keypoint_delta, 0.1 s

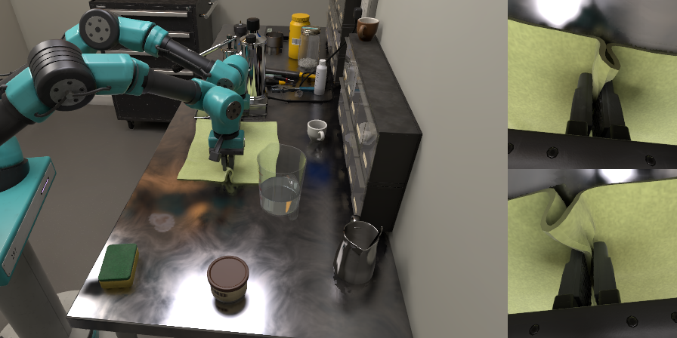R -74 658 889, 2 100 -2, -100 2 6, 7. L -61 658 1115, 0 100 0, 100 0 -6, 6. Camera 678, 0 60 80, 100 0 0

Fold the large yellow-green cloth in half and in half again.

R495470499503498500512500500 L496476499504499500513501500
